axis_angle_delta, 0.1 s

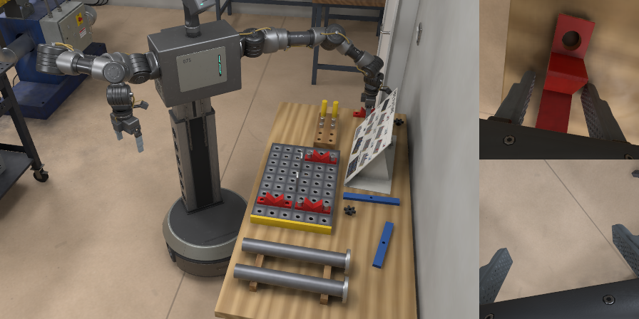R 376 -383 1172, 0 0 -100, 90 45 0, 110. L 249 810 866, 0 0 -100, 82 -58 0, 51. Base. Camera 1838 -527 2238, -72 28 -64, 39 92 -3

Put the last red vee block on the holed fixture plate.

right position: 0.0 0.0 0.0
left position: -0.1 0.0 -0.1; rotation: 0.77 -0.60 -0.22 0.1
